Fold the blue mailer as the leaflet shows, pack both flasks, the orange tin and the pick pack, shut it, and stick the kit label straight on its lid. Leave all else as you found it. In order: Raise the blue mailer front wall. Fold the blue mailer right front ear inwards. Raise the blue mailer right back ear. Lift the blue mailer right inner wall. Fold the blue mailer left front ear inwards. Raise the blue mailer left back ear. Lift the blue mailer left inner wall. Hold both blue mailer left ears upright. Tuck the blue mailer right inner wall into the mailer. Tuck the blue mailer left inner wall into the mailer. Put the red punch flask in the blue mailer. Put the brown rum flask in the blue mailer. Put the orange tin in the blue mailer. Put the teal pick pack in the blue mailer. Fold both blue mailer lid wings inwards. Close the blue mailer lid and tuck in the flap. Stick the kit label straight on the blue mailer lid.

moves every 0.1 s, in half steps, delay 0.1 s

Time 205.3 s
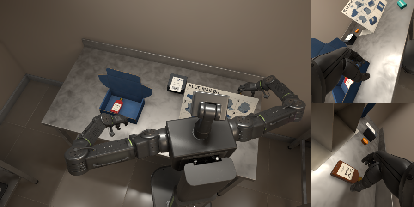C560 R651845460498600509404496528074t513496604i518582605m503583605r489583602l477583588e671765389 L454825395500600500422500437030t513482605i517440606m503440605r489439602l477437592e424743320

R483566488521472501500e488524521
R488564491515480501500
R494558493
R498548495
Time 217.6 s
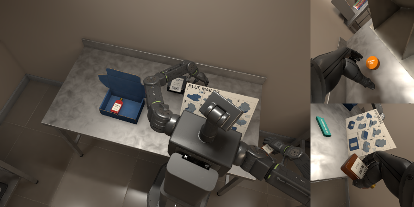C560 R660825362510598516443493582050t513508605i518572605m504572605r489572602l477568592e663742276 L577840481500600500401500511078t513506605i518416605m503415606r489415602l477417588e497785440

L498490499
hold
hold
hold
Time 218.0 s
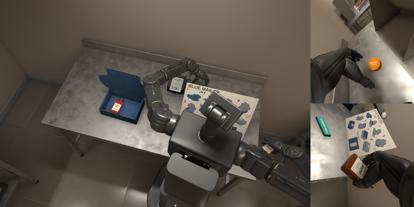C560 R660825362510598516443493582050t513508605i518572605m504572605r489572602l477568592e663742276 L577838481500600500401500512078t513506605i518416605m503416605r489415602l477417588e497785440

L508514495
L523530489
L540552483
L550566480
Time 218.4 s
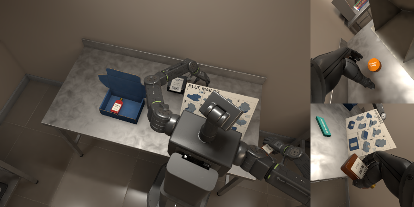C560 R660825362510598516443493582050t513508605i518572605m504572605r489572602l477568592e663742276 L581842480500600500401500512078t513506605i518416605m503416605r489415602l477417588e500787440

L545570480e552526491
L533564484
L516558491
L507552494
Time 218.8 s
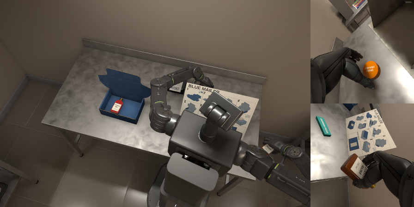C560 R661825362510598516443493582050t513508605i518572605m504572605r489572602l477568592e663742276 L587854477500600500401500512078t513506605i518416605m503415605r489415602l477417588e508791439

L501542498
L498532499
L498520499
hold
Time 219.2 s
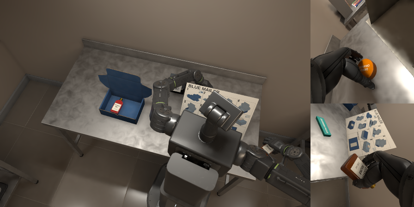C560 R661825362510598516443493582050t513508605i518572605m504572605r489572602l477568592e663742276 L588861477500600500401500512078t513506605i518416605m503415605r489415602l477417588e511794437

hold
hold
Lt500498500i500503500m500503500r500502500l500503501
Lt500496500i500505500m500505500r500504500l500504502
Lt500496500m500505500r500504500l500505502
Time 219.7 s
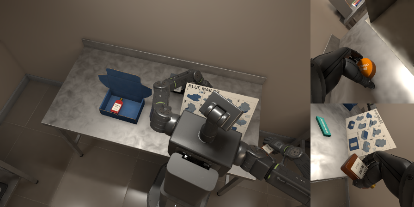C560 R661825362510598516443493582050t513508605i518572605m504572605r489572602l477568592e663742276 L588861477500600500401500512073t513504605i518419606m503418605r489417602l477421590e511794437

Lt500496500i500504500m500505500r500504500l500505502
Lt500496500i500504500m500505500r500504500
Lt500496500i500504500m500505500r500504500l500507501
Lt500497500i500504500m500505500r500504500l500505500
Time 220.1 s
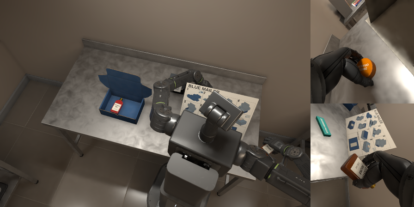C560 R661825362510598516443493582050t513508605i518572605m504572605r489572602l477568592e663742276 L588861477500600500401500512062t513498605i518424606m504425605r489422602l477427592e511794437

Lt500497500i500504500m500505500r500504500
Lt500497500i500504500m500505500r500505500l500503500
Lt500497500i500504500m500505500r500505500l500505500
Lt500501500i500504500m499500500r500505500
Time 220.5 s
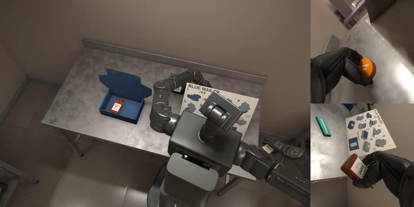C560 R661825362510598516443493582050t513508605i518572605m504572605r489572602l477568592e663742276 L588861477500600500401500512055t513496605i518428606m504430605r489428602l477433592e511794437

Lt500496500i500501500m500501500r500506500l500499500
Lt500486500i499505500m500503500
Lt501477498i499509499m500506499
Lt501477498i499511499
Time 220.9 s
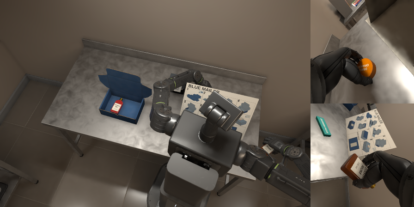C560 R661825362510598516443493582050t513508605i518572605m504572605r489572602l477568592e663742276 L588861477500600500401500512052t513493605i517428605m503429605r489433602l477432592e511794437

Lt501478497i500513499m500509499r500502500l500502500
Lt501478497i500514499
Lr500502500
Lm501509498
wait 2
L491484501
L483470505
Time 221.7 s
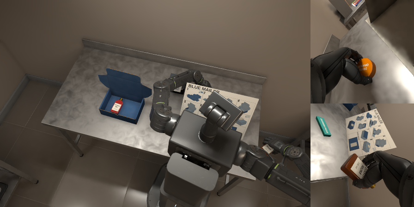C560 R661825362510598516443493582050t513508605i518572605m504572605r489572602l477568592e663742276 L588861477500600500401500512052t513493605i518429605m503430605r489436602l477434592e511794437

L472450511
L465436515
L459426519
L458420521
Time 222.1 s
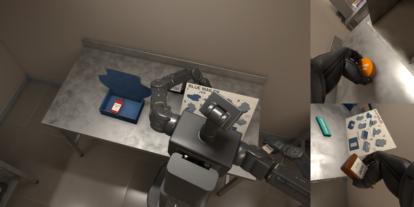C560 R661825362510598516443493582050t513508605i518572605m504572605r489572602l477568592e663742276 L583853479500600500401500512052t513493605i518429605m503430605r489436602l477434592e504790439

L456410528
L452402533e462452516
L449396541500498500500e467450516
L446394542e470444517
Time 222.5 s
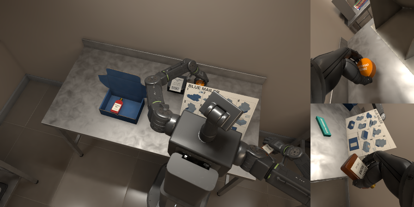C560 R661825362510598516443493582050t513508605i518572605m504572605r489572602l477568592e663742276 L576837484500600500401500511052t513493605i518429605m503430605r489436602l477434592e497783441

L446392544
L443392541498498499500
L433398525498496499500
L422410503
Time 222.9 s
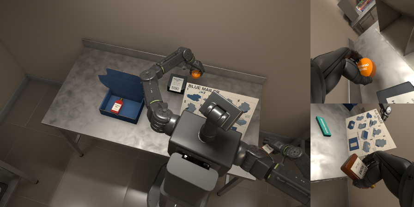C560 R660825362510598516443493582050t513508605i518572605m504572605r489572602l477568592e663742276 L567819491500600500401500510052t513493605i518429605m503430605r489436602l477434592e491774443

L413434470500496500500
L406460442
L408486420
L410504408497498501500
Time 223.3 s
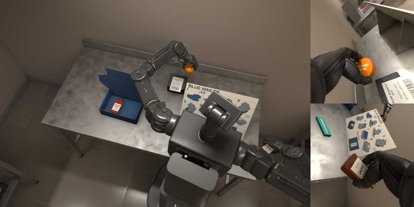C560 R660825362510598516443493582050t513508605i518572605m504572605r489572602l477568592e663742276 L552808486500600501400500508052t513493605i518429605m503430605r489436602l477434592e474771437

L415514401497498501500
L417516400
L417516400
L417516400
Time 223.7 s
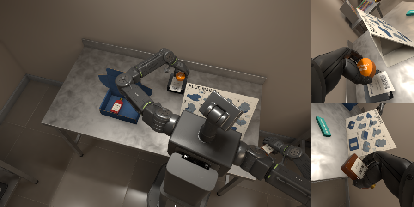C560 R660825362510598516443493582050t513508605i518572605m504572605r489572602l477568592e663742276 L538810470500600501400500507051t513493605i518429605m503430605r489436602l477434592e456767425

L416514399498498499500
L416514399
L416514399
L415516401e448424404
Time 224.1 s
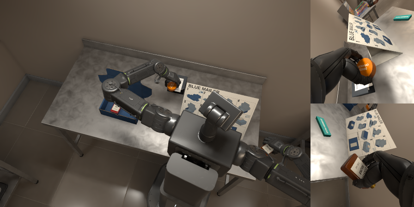C560 R660825362510598516443493582050t513508605i518572605m504572605r489572602l477568592e663742277 L524813453500600501400500506051t513493605i518429605m503430605r489436602l477434592e443755409

L411514406497504501500
L411510412498506499500
L419508426498508499500
L434506442498508499500
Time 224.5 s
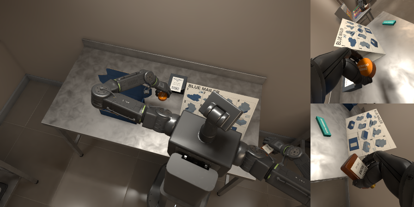C560 R660825362510598516443493582050t513508605i518572605m504572605r489572602l477568592e663742277 L510815438500600501400500508051t513493605i518429605m503430605r489436602l477434592e436743392

L458504463
hold
hold
hold
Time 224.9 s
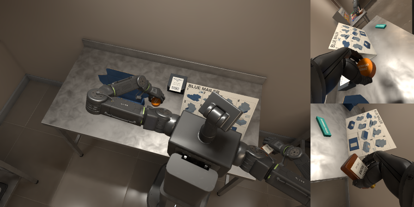C560 R660825362510598516443493582050t513508605i518572605m504572605r489572602l477568592e663742277 L503815432501600501401501511051t513493605i518429605m503430605r489436602l477434592e436740387

hold
hold
hold
hold
B498504500
